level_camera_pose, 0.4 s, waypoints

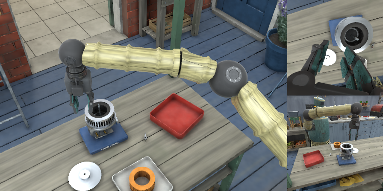R -215 788 733, 0 100 -1, 100 0 6, 40. Base. Camera 1808, 0 71 70, 100 0 0
R446697433500600499600500506040 B500500500

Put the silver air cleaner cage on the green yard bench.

R447701444499600500600501506040
